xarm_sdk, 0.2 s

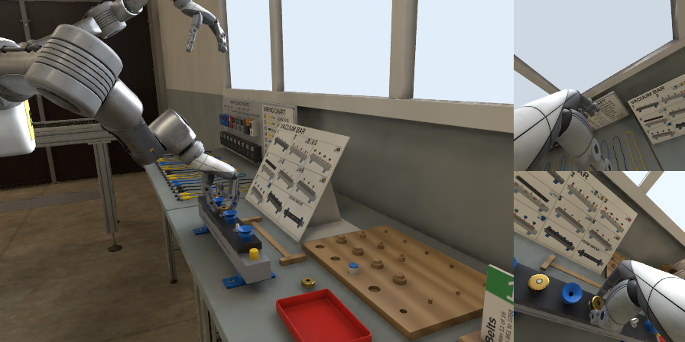R 497 -418 97, 0 -1 -100, 90 -43 0, 11, tips 16 32 134, 16 71 135, 7 47 70, -11 44 63. L 673 -30 506, 0 0 -100, -100 0 0, 104, tips 9 10 133, 25 -112 135, 6 -113 135, -11 -113 131. Camera 85 -1242 415, 51 82 -24, 84 -54 -5
right.set_servo_cartesian([496.6, -417.7, 96.5, 179.9, 0.7, 64.6])
right.set_gripper_position(87)
right.move_thumb(15.5, 31.9, 133.9)
right.move_index(16.3, 70.5, 135.4)
right.move_middle(7.3, 47.0, 70.4)
right.move_ring(-11.1, 44.5, 62.7)
left.set_servo_cartesian([673.4, -29.9, 506.0, 179.9, 0.1, -90.0])
left.set_gripper_position(850)
left.move_thumb(8.8, 9.9, 133.1)
left.move_index(24.9, -112.5, 134.8)
left.move_middle(6.5, -112.6, 135.3)
left.move_ring(-11.4, -113.2, 131.3)

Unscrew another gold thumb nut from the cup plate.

right.set_servo_cartesian([496.4, -417.0, 96.8, 179.9, -0.1, 88.6])
right.set_gripper_position(0)
right.move_thumb(16.5, 41.6, 131.4)
right.move_index(18.3, 58.4, 132.2)
right.move_middle(7.3, 47.5, 68.3)
right.move_ring(-11.1, 45.4, 60.7)
left.set_servo_cartesian([673.8, -29.6, 505.8, 179.9, 0.1, -90.0])
